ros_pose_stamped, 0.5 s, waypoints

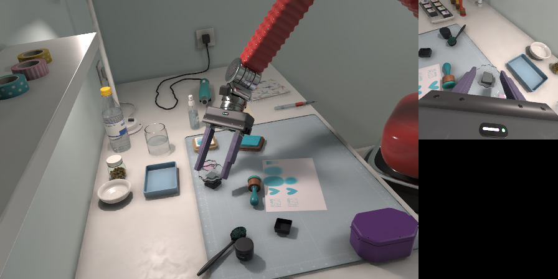R 496 510 52, -3 72 -69, 100 4 0, 70. Camera -9 1098 598, 56 -66 -50, -80 -59 -12
pose: {position: {x: 0.4957, y: 0.5104, z: 0.0515}, orientation: {x: -0.638, y: -0.663, z: -0.272, w: 0.283}}
gripper: {position: 0.0704}

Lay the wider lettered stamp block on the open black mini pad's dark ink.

pose: {position: {x: 0.4979, y: 0.5082, z: 0.0453}, orientation: {x: -0.638, y: -0.663, z: -0.272, w: 0.282}}
gripper: {position: 0.0620}
